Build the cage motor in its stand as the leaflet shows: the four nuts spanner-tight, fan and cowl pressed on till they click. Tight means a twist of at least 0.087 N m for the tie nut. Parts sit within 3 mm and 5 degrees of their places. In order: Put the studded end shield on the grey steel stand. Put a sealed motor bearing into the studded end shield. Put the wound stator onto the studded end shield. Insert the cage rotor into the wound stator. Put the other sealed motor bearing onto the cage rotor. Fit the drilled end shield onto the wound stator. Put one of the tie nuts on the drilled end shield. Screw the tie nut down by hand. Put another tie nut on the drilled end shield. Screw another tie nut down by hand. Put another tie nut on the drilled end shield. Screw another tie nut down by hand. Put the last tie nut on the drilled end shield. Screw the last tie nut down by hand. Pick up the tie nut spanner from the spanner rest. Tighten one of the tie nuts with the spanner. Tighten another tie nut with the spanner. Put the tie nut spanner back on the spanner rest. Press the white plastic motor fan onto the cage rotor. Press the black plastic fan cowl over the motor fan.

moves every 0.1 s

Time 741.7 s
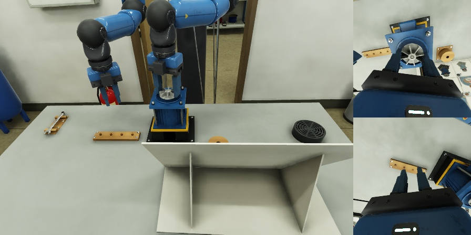C539 R440600400500600500591500541028e456545478 L489591395499600499591501458054e540536457

hold
hold
L502511500
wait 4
L501512500
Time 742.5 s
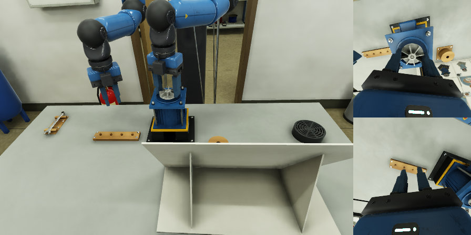C539 R440600400500600500591500541028e456545478 L489591395499600499591501458054e540536456

hold
L501513500
L502514500
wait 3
L502515501
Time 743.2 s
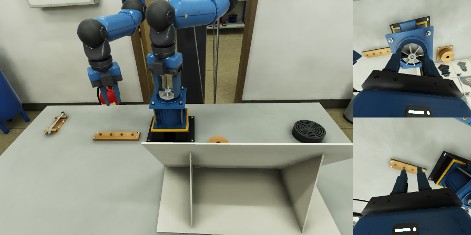C539 R440600400500600500591500541028e456545478 L489591395499600499591501458054e540536456

hold
L501516501
hold
L501517501
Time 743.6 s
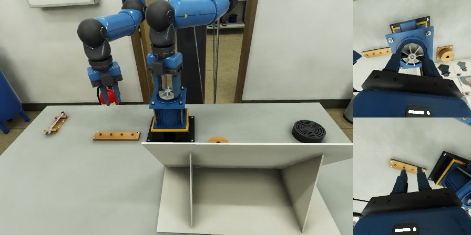C539 R440600400500600500591500541028e456545478 L489591395499600499591500458054e540536456

L501518501
L501519501
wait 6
L502518501
L502517500
L502515501
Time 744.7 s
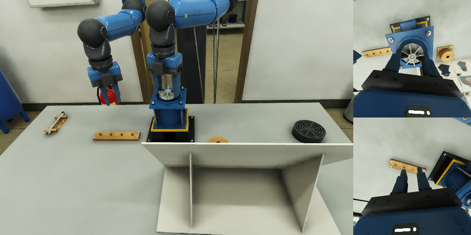C539 R440600400500600500591500541028e456545478 L489591395499600499591500458054e540536456

L502513501
L502511501
L502509501
L502508502
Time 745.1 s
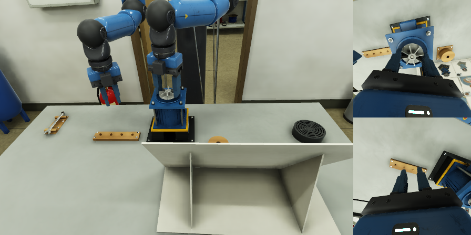C539 R440600400500600500591499541028e456545478 L489591395499600499591501458054e540536457

L502506502
L502504502
L502501501
L502499501
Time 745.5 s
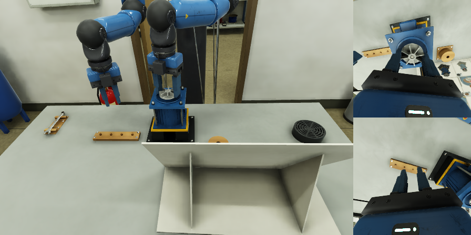C539 R440600400501600500591499541028e456545478 L489591395498600499591501458054e541537457

L501498501
L501496501
hold
L501495501
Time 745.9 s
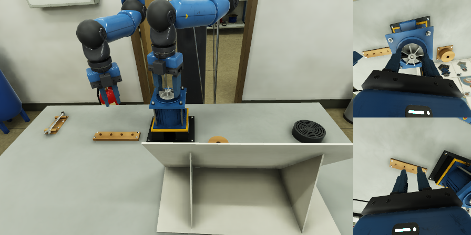C539 R440600399501600500591499541028e456545478 L489591395499600499591501458054e541537457

hold
hold
hold
hold
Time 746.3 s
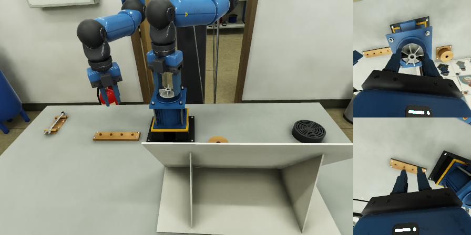C539 R440600400501600500591499541028e456545478 L489590395499600499591500458054e540536457

hold
L500500500
L500499500
L500497500
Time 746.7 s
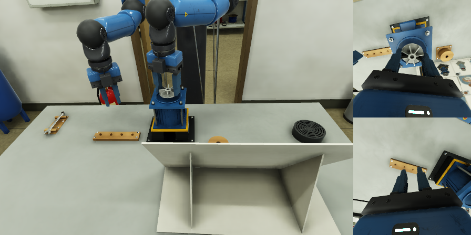C539 R440600400501600500591499541028e456545478 L489590395500600500591500458054e540536457

L500496501
L500495500
L500495500
L499495500
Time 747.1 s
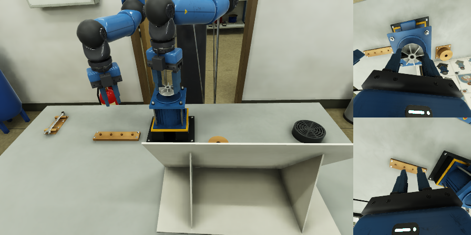C539 R440600400501600500591499541028e456545478 L489588395499600499591500458054e540536457

L499495501
L500495501
L501497500
L501498500
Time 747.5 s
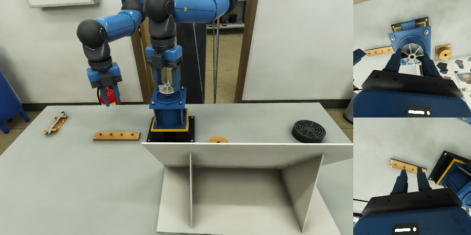C539 R440600400501600500591499541028e456545478 L489586395499600499591500458054e540536456

L500498500
hold
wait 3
L501501500
L501502500
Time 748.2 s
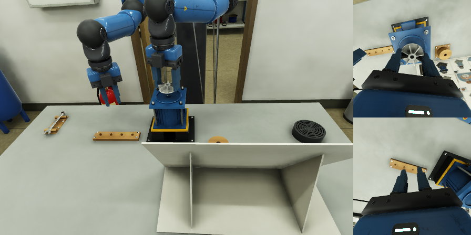C539 R440600400501600500591499541028e456545478 L489586395499600499591500458054e540536456

L501502500
L500502500
L499503500
L499503500
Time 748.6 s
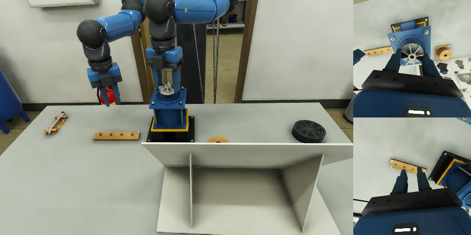C539 R440600400501600500591499541028e456545478 L489587395500600500591500458054e540536456

L500502501
L501502501
L501503501
L501503500
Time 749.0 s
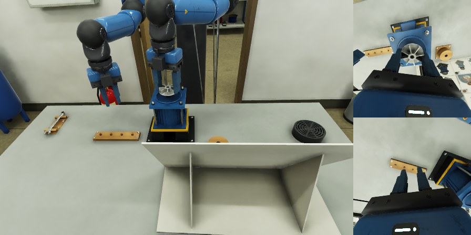C539 R440600400501600500591499541028e456545478 L489588395499600499591500458054e540536457

L501504501
L501504501
L501503501
L501502501
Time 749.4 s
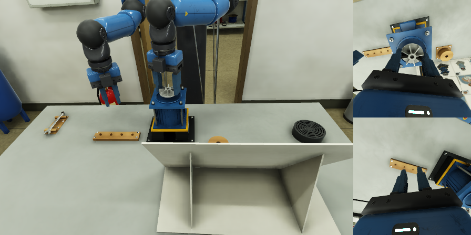C539 R440600400501600500591499541028e456545478 L489589395499600499591500458054e540537457

L500501501
L500501501
hold
hold
L500501500
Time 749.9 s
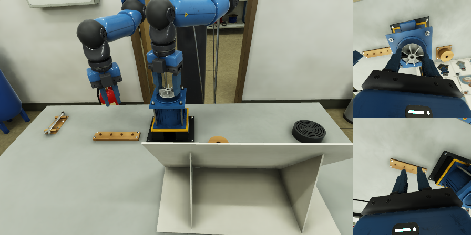C539 R440600400501600500591499541028e456545478 L489590395499600499591500458054e540536457

hold
L501500500
L501500500
L501501500
hold
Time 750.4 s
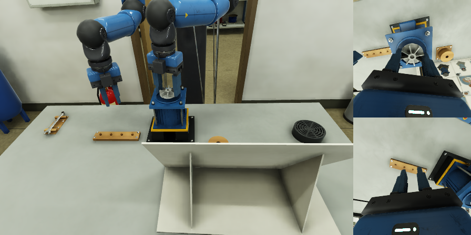C539 R440600400501600500591499541028e456545478 L489590395499600499591500458054e540536457

hold
hold
L500501500
hold
L500501501
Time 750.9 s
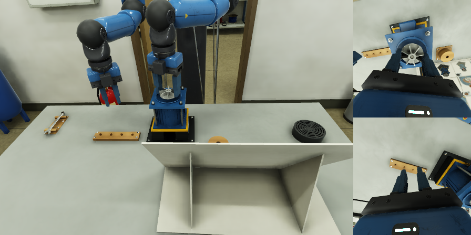C539 R440600400501600500591499541028e456545478 L489591395499600499591500458054e540536457

hold
L501501500
hold
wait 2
L501502500
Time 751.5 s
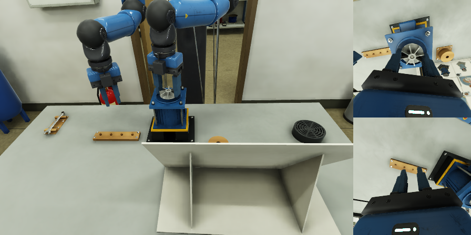C539 R440600400501600500591499541028e456545478 L489591395499600499591500458054e540536457

L500503500
hold
L501504501
hold
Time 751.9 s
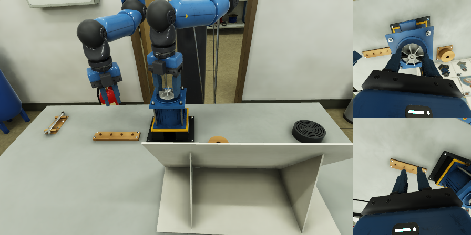C539 R440600400501600500591499541028e456545478 L489591395499600499591501458054e540536457

hold
L501504501
hold
L502505502
L502506502
L502507501
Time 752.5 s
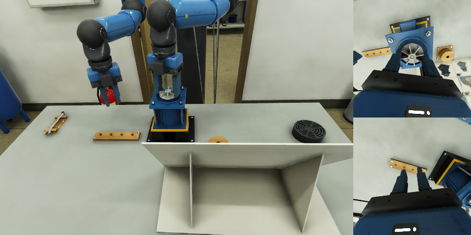C539 R440600400501600500591499541028e456545478 L489591395499600499591501458054e541537457

L501508501
L501509501
L501510501
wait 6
L501509501
L501508500
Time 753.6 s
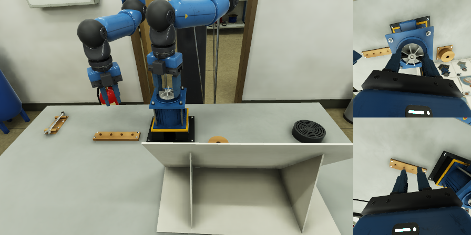C539 R440600400500600500591500541028e456545478 L489591395499600499591500458054e540536457

L501506500
L501505500
L501503500
L501501500
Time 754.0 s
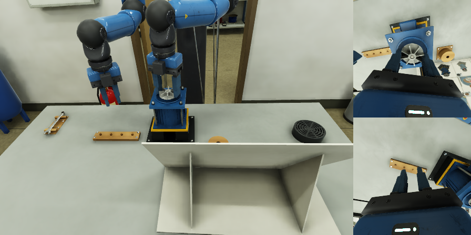C539 R440600400501600500591499541028e456545478 L489591395499600499591501458054e540536457

L501500500
L501499500
hold
L501498500
L501498501
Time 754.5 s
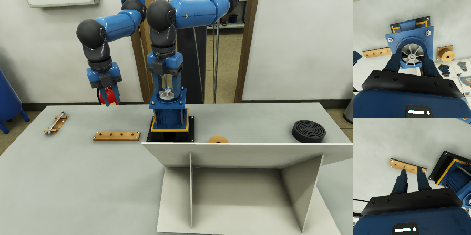C539 R440600400501600500591499541028e456545478 L489591395499600499591501458054e540536457

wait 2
L501498500
hold
L500498500
hold
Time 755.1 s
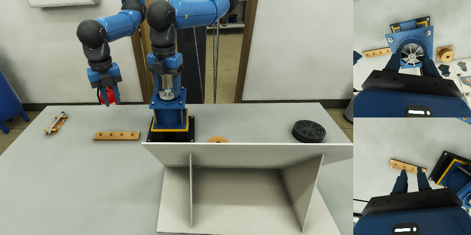C539 R440600400501600500591499541028e456545478 L489591395499600499591501458054e540536457

hold
L501497501500500500514
hold
hold
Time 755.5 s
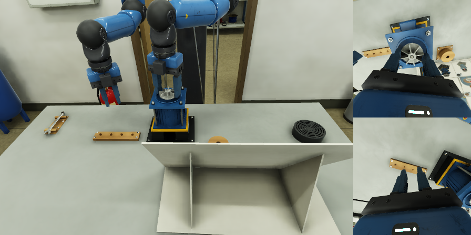C539 R440600400501600500591499541028e456545478 L489591395499600499591501458066e541537457

L500498501500500499500
hold
hold
hold
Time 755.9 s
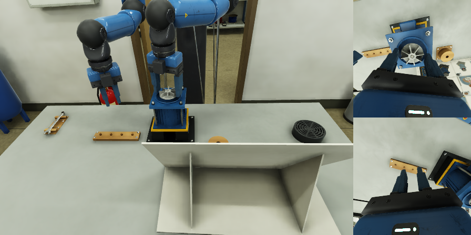C539 R440600400501600500591499541028e456545478 L489590395499600499591500458068e540536457

L501497500
L501492500500500500505
L502486501
L503481501500500500510
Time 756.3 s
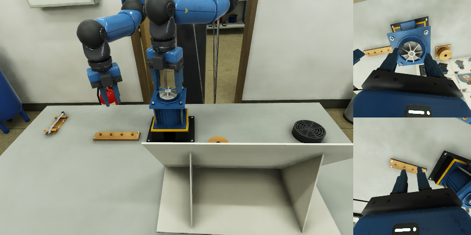C539 R440600400501600500591499541028e456545478 L490586395499600499591500458068e540536457

L509480499500499500500
L516483497500497500509
L526490496500496500500
L533497495500495500506
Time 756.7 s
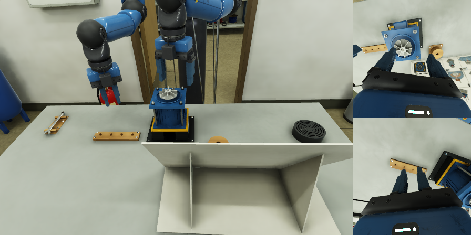C539 R440600400501600500591499541028e456545478 L496580394499600499592500461083e543538457

L537500495500494500500
L538500495500494499505
L538501496500494499500
L537502496500494500500
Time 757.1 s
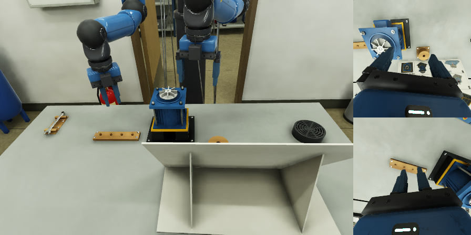C539 R440600400501600500591499541028e456545478 L515580392499600499596500471094e551540460

L538505497500495500500
L538509497500495499500
L537511498500495499500
L536511499500495500500
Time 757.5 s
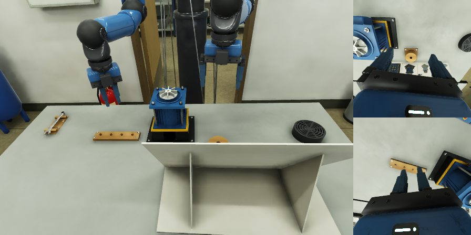C539 R440600400501600500591499541028e456545478 L532584391499600499598500478094e558543464

L535512498500495500500
L535512498500496499500
L536511498500496499500
L537511499500495500500
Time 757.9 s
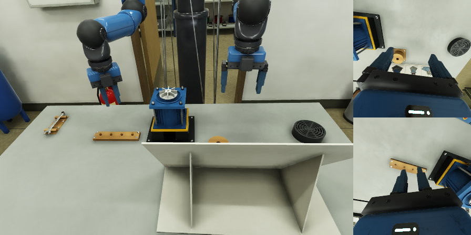C539 R440600400501600500591499541028e456545478 L548590390499600499599500485094e562544467

L538511499500495500500
L539512498500495499500
L538513498500495499500
L536513498500496500500
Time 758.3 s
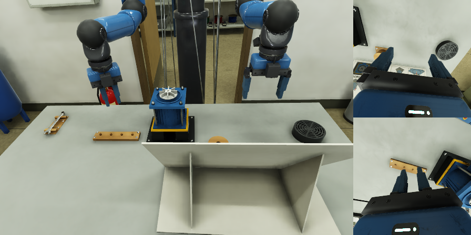C539 R440600400501600500591499541028e456545478 L565595389499600500600501493094e566544469

L536512497500496500500
L536511496499495499500
L536510498499495499500
L536510500500496500500
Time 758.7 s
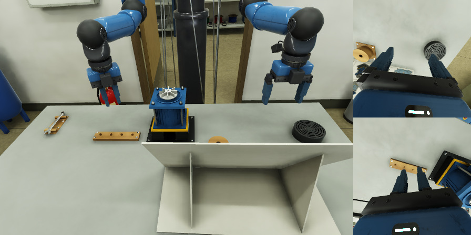C539 R440600400501600500591499541028e456545478 L579600388499600499600501499094e570544468

L537511499500496500500
L537512498500495499500
L535514497500495499500
L531515497500496499500
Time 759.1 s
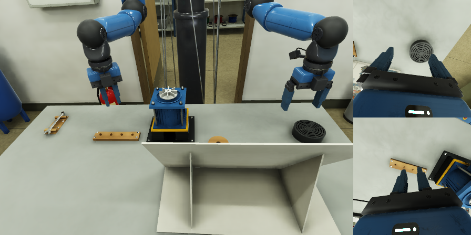C539 R440600400501600500591499541028e456545478 L597606388499600500600501507094e574543465

L525519498
L519524499500499500500
L513524499
L508521500
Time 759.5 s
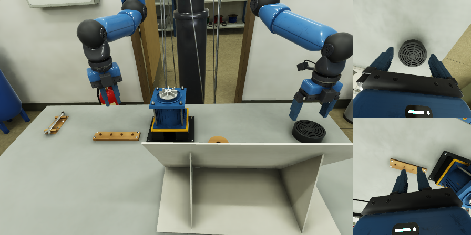C539 R440600400501600500591499541028e456545478 L604617387499600500600501508094e578541460

L505514500
L504508500
L502504500
hold
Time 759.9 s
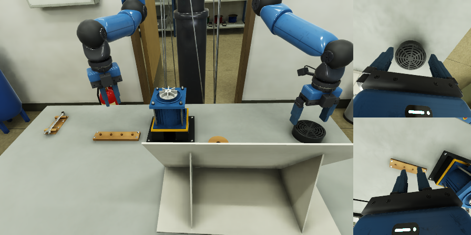C539 R440600400501600500591499541028e456545478 L606620387500600499600500508094e579541459

hold
L500500501
L500501501
L500502501
L499503501
L499504502
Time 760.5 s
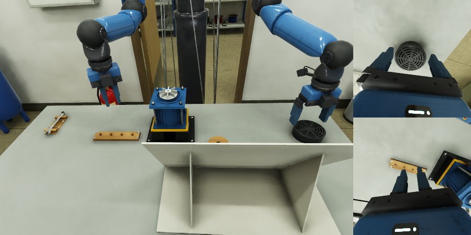C539 R440600400501600500591499541028e456545478 L606621387500600499600500508094e579541459

L499504503
L500504503
L500505503
L500505502
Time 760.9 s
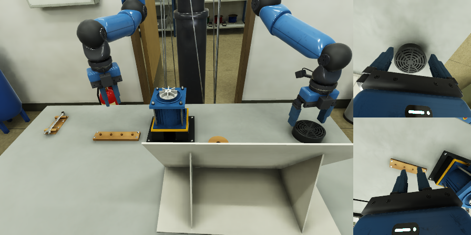C539 R440600400501600500591499541028e456545478 L606623388500600499600500508094e578541460

L501505500
L501505499
L499505500
L499505500
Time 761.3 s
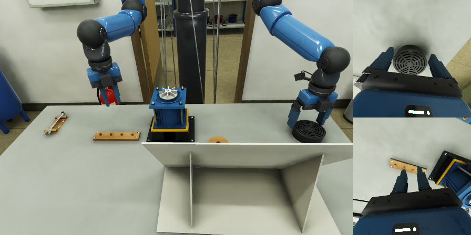C539 R440600400500600500591499541028e456545478 L606626388500600500600500508094e579541459

L500505499
L500504497
L500504496
L500503495
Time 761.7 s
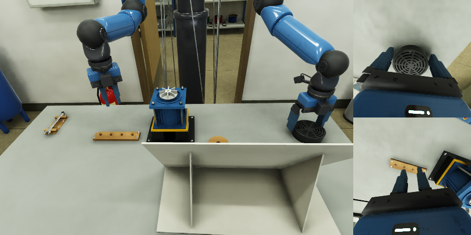C539 R440600400501600500591499541028e456545478 L606628387500600499600500508094e579540457

L500501495
L500500496
L500501498
L501501499
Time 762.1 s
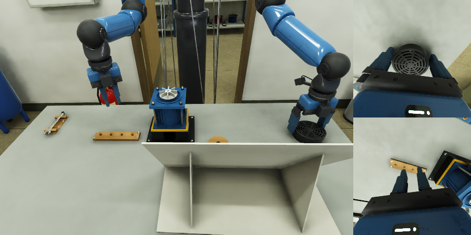C539 R440600400501600500591499541028e456545478 L606628386500600500600500508094e580539455

L501501499
hold
L500500499
hold
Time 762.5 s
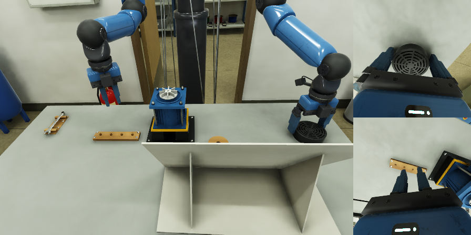C539 R440600400501600500591499541028e456545478 L606629385500600499600500508094e580539454

L500500500
L500500500500500500497
L500500500500500500497
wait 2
L500500500500500500497
L500500500500500500497
L500500501500500500497
L500500501500500500497
L500500500500500500497
hold
L500500500500500500497
hold
L500499500
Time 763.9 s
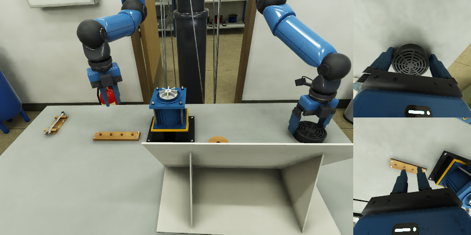C539 R440600400501600500591499541028e456545478 L606629385500600499600500508093e580539454

L500498500
L500496500
L499494501
L498491501
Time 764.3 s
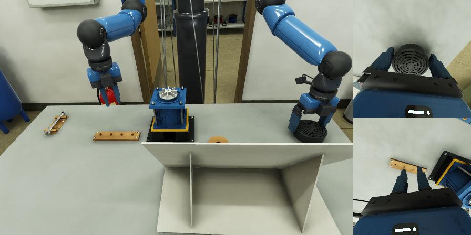C539 R440600400500600500591499541028e456545478 L606627385500600500600500508093e580539455

L498489501
L498488500
L499489500
L499491500
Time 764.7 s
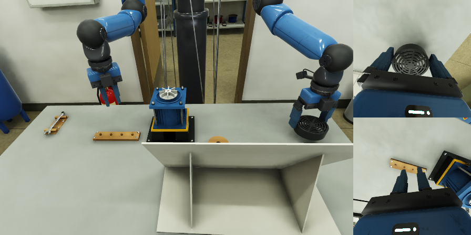C539 R440600400501600500591499541028e456545478 L605622385500600499600500508093e579540457

L500493500
L500495500
L500497500
hold
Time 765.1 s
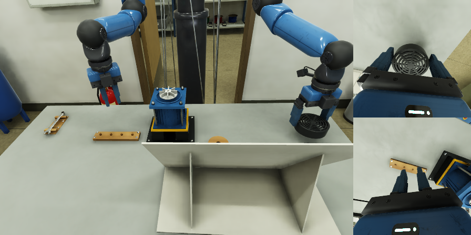C539 R440600400500600500591499541028e456545478 L605620385500600499600500508093e579540458

hold
L497497501
L494495501
L489493501
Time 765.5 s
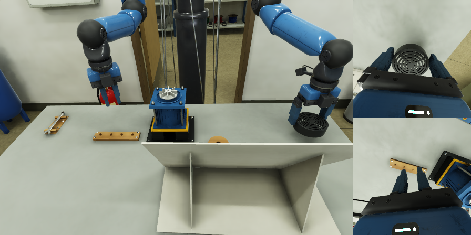C539 R440600400500600500591499541028e456545478 L603619386500600500600500508093e578541459

L485491502499501500500
L479488505
L475484506500501500500
L473483505501502500500
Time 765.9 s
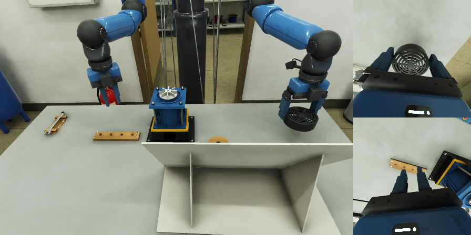C539 R440600400500600500591499541028e456545478 L595614387500600499600500507093e574543464

L473484504
L472483505500501500500
L472482505500502500500
L471481505
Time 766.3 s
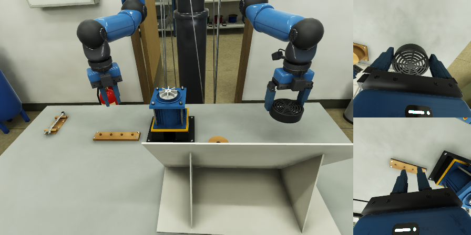C539 R440600400500600500591499541028e456545478 L581605389500600499600500504093e570544468

L470481504500501501500
L471482504500502501500
L472482504
L473483504500501500500
